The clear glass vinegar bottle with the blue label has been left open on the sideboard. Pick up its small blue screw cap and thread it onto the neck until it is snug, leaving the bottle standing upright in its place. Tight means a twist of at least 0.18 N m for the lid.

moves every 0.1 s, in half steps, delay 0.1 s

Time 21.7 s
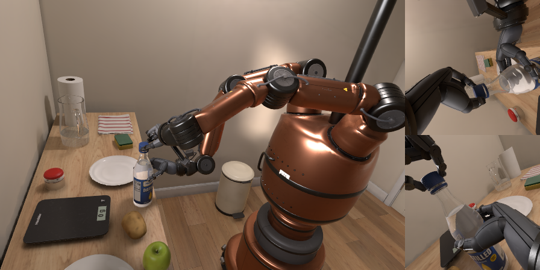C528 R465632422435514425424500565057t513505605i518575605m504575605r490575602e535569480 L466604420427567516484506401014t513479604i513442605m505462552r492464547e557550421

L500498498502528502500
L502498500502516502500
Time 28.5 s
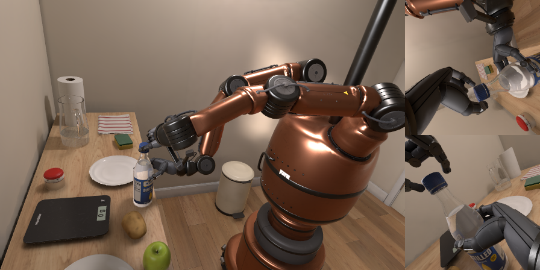C528 R465632422435514425424499565057t513505604i517575605m503575605r490575602e535569480 L466604421425564516479500402026t513488604i513435605m505463562r492466555e557552420

L500500508500442500500
L500502510500432500500
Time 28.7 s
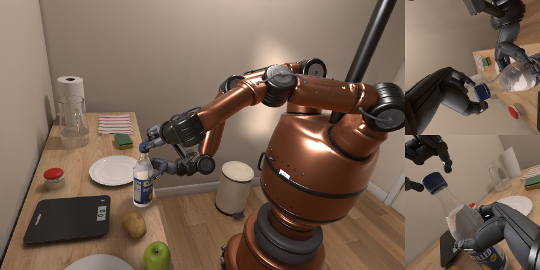C528 R465632422435514425424500565057t513505604i517575605m503575605r490575602e535569480 L466603421423564501499500400026t513488604i513435605m505463562r492467555e557547431

L500502508500426498500
L498500508498426498500e534480596
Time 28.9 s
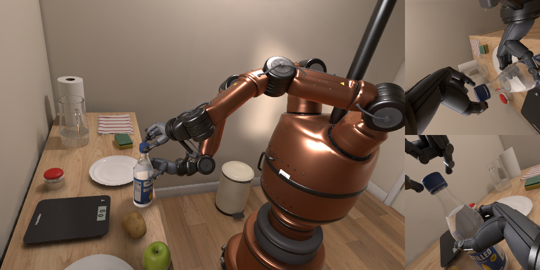C528 R465632422435514425424500565057t513505604i517575605m503575605r490575602e535569480 L466604422427564476532501405026t513488604i513435605m505463562r492467555e561541448

L496500508498426498500e534492584
L494502508500426500500e531496565
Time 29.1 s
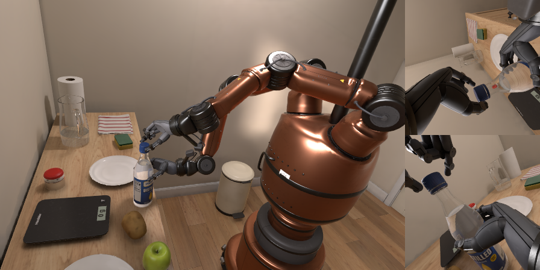C528 R465632422435514425424500565057t513505604i517575605m503575605r490575602e535569480 L466604422437565456557500418026t513488604i513435605m505463562r492467555e565540457

L492500506500424500500e522494543
L490500506500424500500
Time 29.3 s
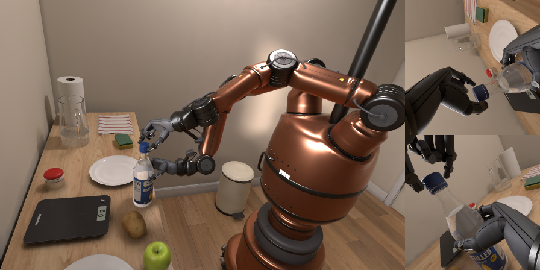C528 R465632422435514425424500565057t513505604i517575605m503575605r490575602e535569480 L466604422452565441578500437026t513488604i513435605m505463562r492467555e567540462

L490498506500430500500
L492496502498442500500
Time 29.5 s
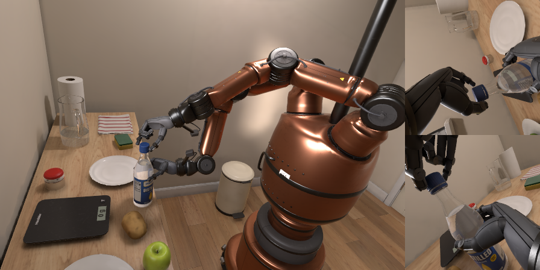C528 R465632422435514425424500565057t513505604i517575605m503575605r490575602e535569480 L465605422470565430592500460026t513488604i513435605m505463562r492467555e567537460

L494494500498454500500
L496496500500466500500
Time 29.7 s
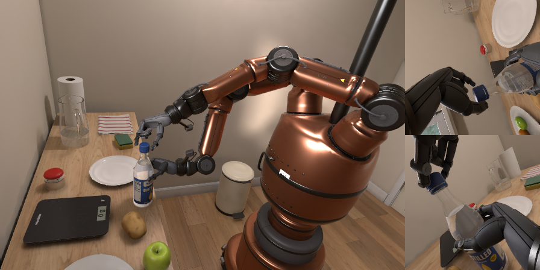C528 R465632422435514425424500565057t513505604i517575605m503575605r490575602e535569480 L465604422483564425597500477026t513488604i513435605m505463562r492467555e565538456

L498498498500478500500
hold
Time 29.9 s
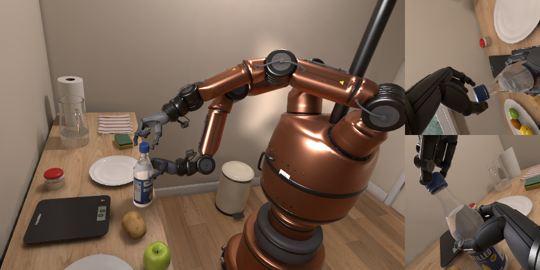C528 R465632422435514425424500565057t513505604i517575605m503575605r490575602e535569480 L465604422489564424599500486026t513488604i513435605m505463562r492467555e564540454

hold
Lt500496500i500503500
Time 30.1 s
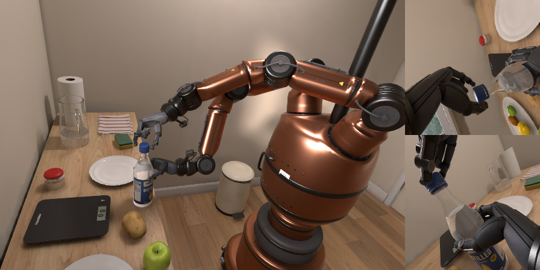C528 R465632422435514425424500565057t513505604i517575605m503575605r490575602e535569480 L465604422490564424599500487026t513488604i513435605m505463562r492467555e563540454

L498500500t500495500i500505500
hold
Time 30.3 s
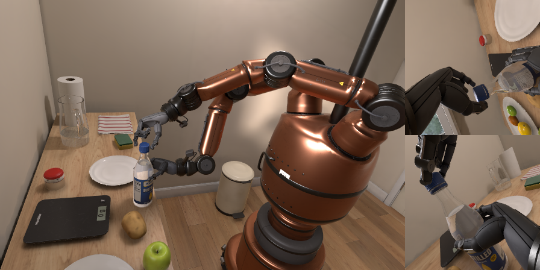C528 R465632422435514425424500565057t513505604i517575605m503575605r490575602e535569480 L465604422490564424599500487024t513486604i513436605m505463562r492467555e564540454

Lt499500500i500504500
Lt500502500i500504500
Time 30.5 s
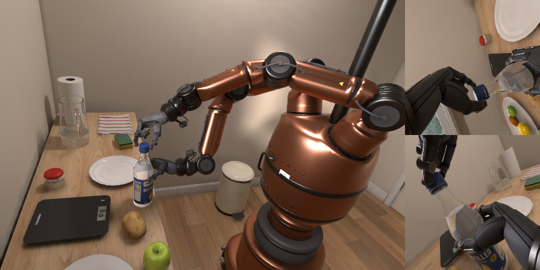C528 R465632422435514425424500565057t513505604i517575605m503575605r490575602e535569480 L465604422490564424599500487020t513484604i513439605m505463562r492467555e563540454

L500498500500502500500i500504500
Ri500476497m501486498r499494500 L500500498500510500500i500504500
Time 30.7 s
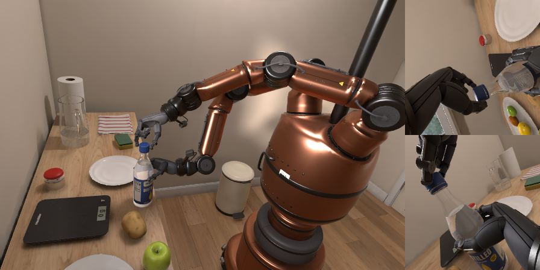C528 R465632422435514425424500565057t513505604i517575605m503575605r490575602e535569480 L465604422490564424599500486021t513486604i513441605m505463562r492467555e563540454

L502500500500516502500i500504500
L504498500500524502500i500505500
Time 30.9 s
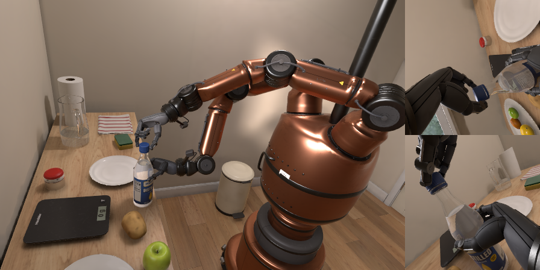C528 R465632422435514425424500565057t513505604i518575605m503575605r489575602e535569480 L465604422486564425598500482020t513486604i513443605m505463562r492467555e564539454

L504498500500532500500t500499500i500501500
L506500500500538500500t501485498i502513496m500500499r500500499
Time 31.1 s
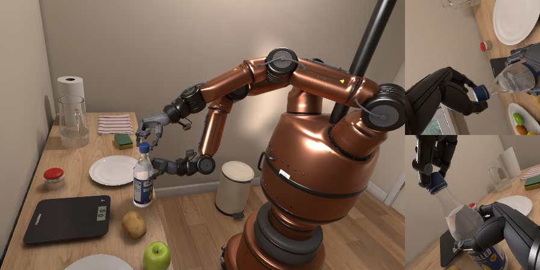C528 R465632422435514425424500565057t513505604i518575605m504575605r489575602e535569480 L465604422478564426596500472020t513487604i513445606m505463562r492467555e565538457

L508502498500542500500t502470492i505526488m500500497r500500498
L506500498500544500500t504462485i507534480r500500497
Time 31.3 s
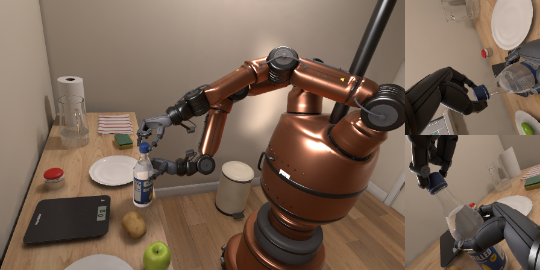C528 R465632422435514425424500565057t513505604i518575605m504575605r489575602e535569480 L465604422467564431591500458017t513484604i513446605m505463561r492467555e567538460

L506500498500544500500t503464485m500500497
L506500498500544500500t503463485i507535480m500500497r500500498
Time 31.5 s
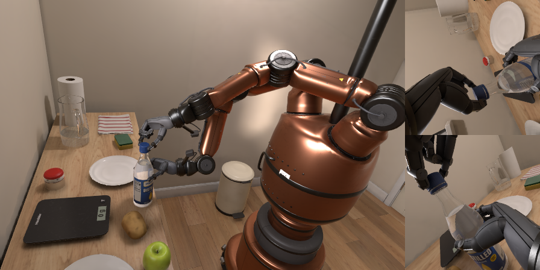C528 R465632422435514425424500565057t513505604i518575605m504575605r489575602e535569480 L465604422456564437582500443016t513483604i513446605m505463559r492466553e568541463

L504498498500544500500r500500498
L504500496500544500500m500500497r500500498
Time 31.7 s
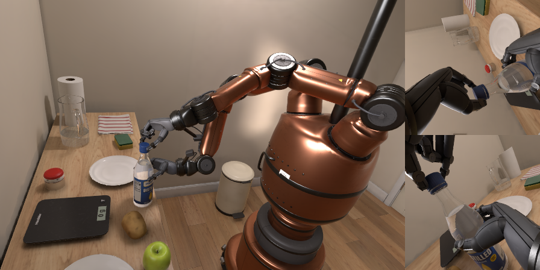C528 R465632422435514425424500565057t513505604i518575605m504575605r489575602e535569480 L465604422444564447569500427015t513483604i513446605m505463557r492466551e567543462

L504500496500544500500
L504498494500544500500t503463484i507535480m500500498r500500498
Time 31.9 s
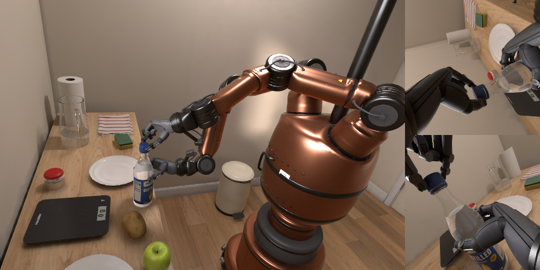C528 R465632422435514425424500565057t513505604i518575605m504575605r489575602e535569480 L466604422436564457555499417015t513483604i513446605m505463555r492466550e565543458

L504498494502544500500m500500498
L502498494502544500500
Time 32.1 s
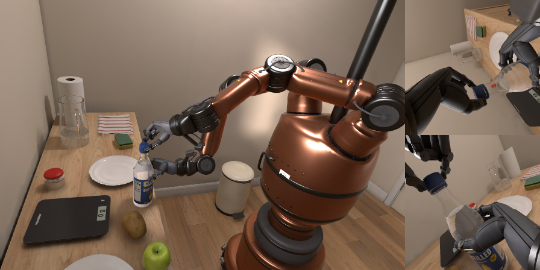C528 R465632422435514425424500565057t513505604i518575605m504575605r489575602e535569480 L466604422432564466545499410015t514482604i513446605m506463555r492466549e564543456

L502498496500542500500i508536479m500499498r500499499
L502498496500538500500
